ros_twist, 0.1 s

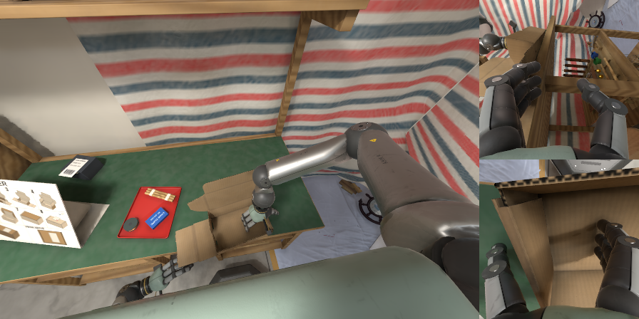R 362 -142 762, 0 -3 -100, -15 99 -3, 126, tips 0 -90 137, 23 63 148, 0 63 148, -23 65 146. L 257 191 674, 27 -96 0, 0 0 -100, 55, tips 0 37 145, 23 -36 147, 0 -35 147, -23 -36 147. Base. Head -10 50. Camera 128 -12 1489, 63 -11 -77, -17 -99 0

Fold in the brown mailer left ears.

right_twist: {linear: {x: 0.000, y: 0.000, z: 0.000}, angular: {x: 0.00, y: 0.00, z: 0.00}}
right_gripper: {position: 0.120}
right_thumb: {thumb_x: 0.000, thumb_y: 0.000, thumb_z: 0.000}
right_index: {index_x: 0.000, index_y: 0.000, index_z: 0.000}
right_middle: {middle_x: 0.000, middle_y: 0.000, middle_z: 0.000}
right_ring: {ring_x: 0.000, ring_y: 0.000, ring_z: 0.000}
left_twist: {linear: {x: -0.002, y: -0.007, z: -0.002}, angular: {x: 0.00, y: 0.00, z: 0.00}}
left_gripper: {position: 0.055}
left_thumb: {thumb_x: 0.000, thumb_y: 0.000, thumb_z: 0.000}
left_index: {index_x: 0.000, index_y: 0.000, index_z: 0.000}
left_middle: {middle_x: 0.000, middle_y: 0.000, middle_z: 0.000}
left_ring: {ring_x: 0.000, ring_y: 0.000, ring_z: 0.000}
cmd_vel: {linear: {x: 0.000, y: 0.000}, angular: {z: 0.00}}
head: {pan: 0.00, tilt: 0.00}
